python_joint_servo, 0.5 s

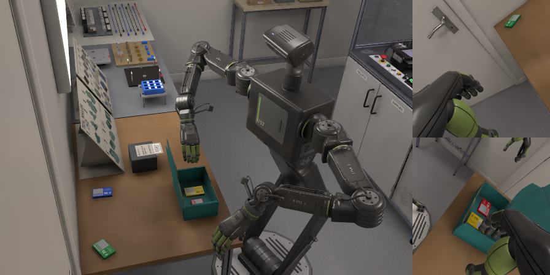R joints 83 91 -108 135 93 -39 -36, 281 -244 112, 1 1 -100, 34 94 1, 62, tips 15 8 124, 21 86 125, 4 86 125, -13 86 122, -27 88 109. L joints 84 68 -96 124 52 -59 57, 449 242 153, -2 0 -100, -98 18 2, 72, tips 15 -3 125, 21 -90 125, 4 -90 125, -12 -91 122, -27 -93 108. Torso joints 471. Base. Camera 1071 961 1278, -46 -65 -60, -83 55 4
right.servo_j([1.441, 1.588, -1.881, 2.356, 1.631, -0.682, -0.631])
right.gripper.move(0.062)
right.move_thumb(0.015, 0.008, 0.124)
right.move_index(0.021, 0.086, 0.125)
right.move_middle(0.004, 0.086, 0.125)
right.move_ring(-0.013, 0.086, 0.122)
right.move_little(-0.027, 0.088, 0.109)
left.servo_j([1.468, 1.193, -1.671, 2.166, 0.908, -1.025, 0.989])
left.gripper.move(0.072)
left.move_thumb(0.015, -0.003, 0.125)
left.move_index(0.021, -0.090, 0.125)
left.move_middle(0.004, -0.090, 0.125)
left.move_ring(-0.012, -0.091, 0.122)
left.move_little(-0.027, -0.093, 0.108)
torso.move(0.471)
base.move(0.000, 0.000, 0.000)

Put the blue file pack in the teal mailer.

right.servo_j([1.436, 1.617, -1.877, 2.346, 1.666, -0.697, -0.686])
right.gripper.move(0.063)
right.move_ring(-0.012, 0.086, 0.122)
left.servo_j([1.468, 1.191, -1.671, 2.165, 0.908, -1.026, 0.989])
left.move_index(0.021, -0.091, 0.125)
